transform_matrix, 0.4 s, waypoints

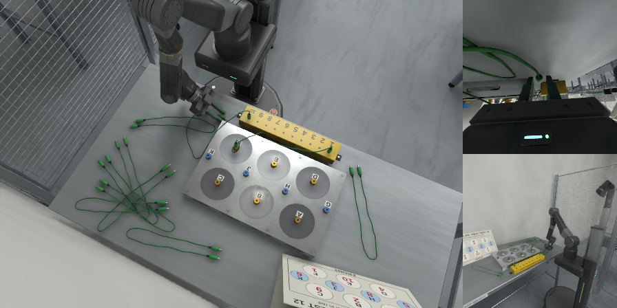R 351 92 17, -4 77 -64, -100 -6 0, 25. Base. Camera 909 418 1195, -34 -17 -93, -44 90 0
matrix: 0.041 -0.998 -0.044 0.351 -0.640 -0.060 0.766 0.092 -0.767 -0.004 -0.642 0.017; gripper: 0.025
base: 0.000 0.000 0.000

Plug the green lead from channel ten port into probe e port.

matrix: 0.041 -0.998 -0.043 0.351 -0.641 -0.059 0.765 0.091 -0.766 -0.004 -0.642 0.016; gripper: 0.000
